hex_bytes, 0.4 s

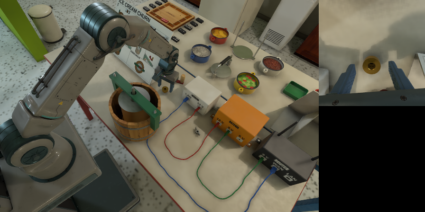R 59 747 605, 1 100 -1, -85 1 53, 60. Base. Camera 786, 3 84 54, 100 -4 0

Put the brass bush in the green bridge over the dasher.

7FC803889800800800752800800800
